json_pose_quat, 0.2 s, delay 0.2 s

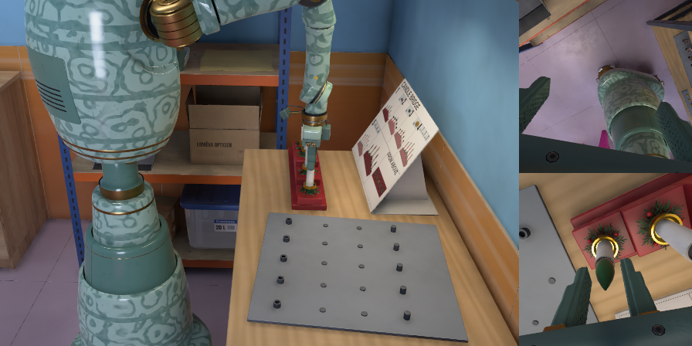R 373 -389 136, 1 0 -100, 85 53 1, 32. L 398 262 271, 1 0 -100, 0 -100 0, 110. Base. Camera -768 -1257 849, 65 60 -47, 69 -72 1
{"right": {"position": [0.373, -0.389, 0.136], "rotation": [0.004, 0.485, 0.875, 0.002], "gripper": 0.032}, "left": {"position": [0.398, 0.262, 0.271], "rotation": [0.000, 1.000, 0.000, 0.003], "gripper": 0.110}, "base": [0.000, 0.000, 0.000]}

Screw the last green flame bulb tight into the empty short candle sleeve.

{"right": {"position": [0.372, -0.387, 0.153], "rotation": [0.000, 0.485, 0.875, 0.000]}}
